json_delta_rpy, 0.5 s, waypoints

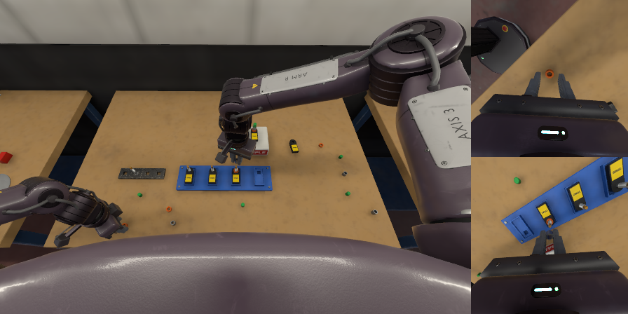R 452 -2 118, 0 0 -100, 41 91 0, 13. L 249 390 32, 0 0 -100, 71 71 0, 35. Base. Head 0 60. Camera 122 3 703, 50 0 -86, 0 -100 0

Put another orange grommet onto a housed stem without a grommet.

{"right": {"position": {"x": -2.7, "y": 1.4, "z": -18.3}, "grip": 0.00}, "left": {"position": {"x": -0.2, "y": 0.6, "z": -12.0}, "grip": 0.00}, "base": {"forward": 0.1, "left": 0.0, "turn_left": 0.0}, "head": {"pan": 0.1, "tilt": -0.1}}
